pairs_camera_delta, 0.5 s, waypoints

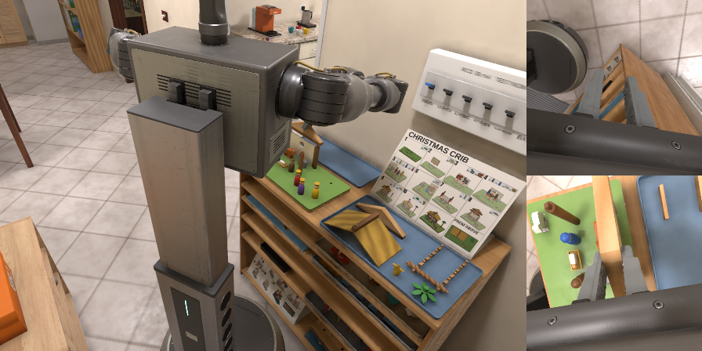R 189 -212 1420, -32 49 81, 80 -33 51, 19. L -312 -185 1457, -3 80 60, 47 -51 72, 25. Base. Camera 862, 4 -80 -59

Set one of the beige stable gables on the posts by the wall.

R: position x=-2 y=+8 z=+6 rotation rx=+0.4 ry=-0.1 rz=-0.5 grip=-19 | L: position x=+1 y=-1 z=+0 rotation rx=+0.1 ry=+0.0 rz=+0.0 | base forward=+0 left=+0 turn_left=+0.1
